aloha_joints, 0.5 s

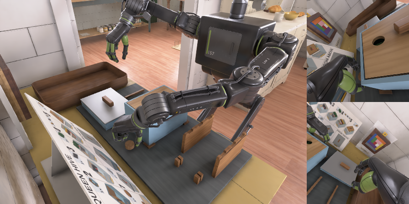R joints 126 57 -108 111 82 -72 56, 497 -244 229, 0 0 -100, 100 0 0, 25, tips 15 27 125, 24 66 126, 6 67 125, -10 40 66, -21 39 59. L joints 83 8 -79 31 108 -64 -54, 658 33 53, 1 -3 -100, -35 94 -4, 46, tips 15 -17 124, 24 -77 125, 6 -77 125, -10 -40 66, -21 -39 60. Torso joints 331. Base. Camera 909 446 549, -54 -62 -57, -75 66 0
[1.448, 0.133, -1.376, 0.549, 1.892, -1.112, -0.943, 0.47, 0.015, -0.017, 0.124, 0.024, -0.077, 0.125, 0.006, -0.077, 0.125, -0.010, -0.040, 0.066, -0.021, -0.039, 0.060, 2.199, 0.999, -1.891, 1.944, 1.433, -1.260, 0.971, 0.26, 0.015, 0.027, 0.125, 0.024, 0.066, 0.126, 0.006, 0.067, 0.125, -0.010, 0.040, 0.066, -0.021, 0.039, 0.059, 0.331, 0.000, 0.000, 0.000]

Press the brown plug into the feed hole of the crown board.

[1.420, 0.122, -1.367, 0.524, 1.886, -1.096, -0.971, 0.47, 0.015, -0.017, 0.124, 0.024, -0.077, 0.125, 0.006, -0.077, 0.125, -0.010, -0.040, 0.065, -0.022, -0.039, 0.059, 2.199, 0.999, -1.891, 1.944, 1.433, -1.260, 0.971, 0.27, 0.015, 0.026, 0.125, 0.024, 0.066, 0.126, 0.006, 0.067, 0.126, -0.010, 0.040, 0.066, -0.021, 0.039, 0.059, 0.331, 0.000, 0.000, 0.000]
